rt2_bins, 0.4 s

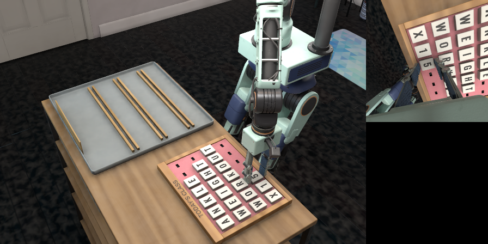R 379 366 44, 0 0 -100, 100 -1 0, 47. Base. Camera 976 943 957, -38 -65 -66, -85 52 -1

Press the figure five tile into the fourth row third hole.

0 123 125 165 127 129 129 90 128 128 128
